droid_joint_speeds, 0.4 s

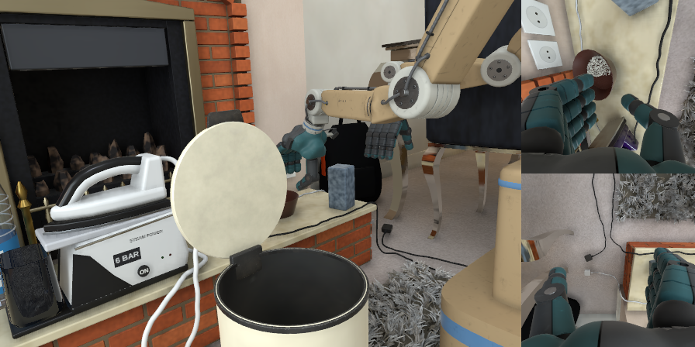R joints 49 13 62 14 -97 -82, 659 -242 189, -1 0 -100, 0 100 0, 156, tips 0 -96 181, 43 93 184, 14 93 184, -14 93 184, -43 93 184. L joints 40 4 67 0 -61 8, 737 172 158, 51 -2 -86, -86 4 -51, 49, tips 0 39 180, 43 -36 183, 14 -36 183, -14 -36 183, -43 -36 183. Torso joints 189. Camera -122 925 443, 79 -57 -23, -60 -80 -7

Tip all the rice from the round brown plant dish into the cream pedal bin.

[0.02, 0.04, 0.21, 0.03, -0.12, 0.04, 0.00, 0.000, 0.000, 0.000, 0.000, 0.000, 0.000, 0.000, 0.000, 0.000, 0.000, 0.000, 0.000, 0.000, 0.000, 0.000, 0.02, 0.02, 0.20, 0.00, -0.11, 0.01, 0.68, 0.000, 0.000, 0.000, 0.000, 0.000, 0.000, 0.000, 0.000, 0.000, 0.000, 0.000, 0.000, 0.000, 0.000, 0.000, -0.090]
